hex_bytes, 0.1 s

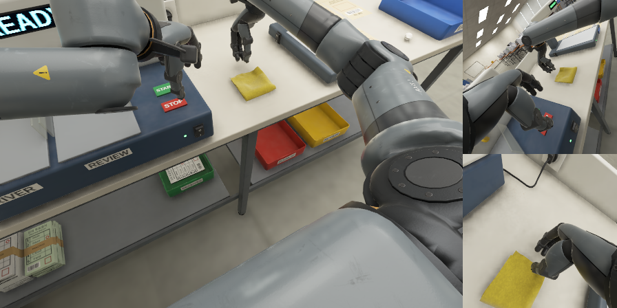R 36 417 647, 8 91 -40, -43 39 81, 24, tips 17 27 123, 25 67 125, 6 67 124, -14 67 121. L -88 284 375, 5 98 17, -21 17 -96, 64, tips 17 -7 123, 27 -87 125, 6 -87 125, -13 -40 67. Head -28 56. Camera 1274, 0 83 56, 100 0 0

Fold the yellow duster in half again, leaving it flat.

80C7C47AC7537F17E4C0680080080080080080080080080080080080080080180080080080055C800800800800800800800800800800800800800800
